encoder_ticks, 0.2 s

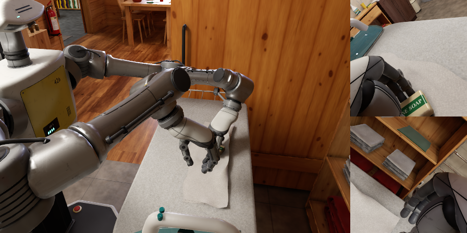R joints 92 61 -70 107 -110 77 -113, 618 -128 1025, 2 0 -100, 100 3 2, 22, tips 15 32 134, 25 70 136, 7 69 136, -11 70 132. L joints 67 38 -44 81 105 -92 -63, 660 102 899, 0 0 -100, 45 89 0, 38, tips 14 -23 134, 25 -77 136, 6 -77 135, -11 -76 132. Torso joints 634. Camera 661 -646 1496, -16 83 -54, 98 19 -1
3093,2744,1247,3263,801,2928,760,22,15,32,134,25,70,136,7,69,136,-11,70,132,2806,2476,1550,2971,3245,1003,1333,38,14,-23,134,25,-77,136,6,-77,135,-11,-76,132,634

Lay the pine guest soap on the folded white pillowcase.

3093,2744,1247,3263,801,2928,760,22,16,31,134,25,71,136,7,69,136,-11,70,132,2807,2476,1551,2970,3246,1002,1334,38,14,-24,134,25,-78,135,6,-78,135,-11,-77,132,634
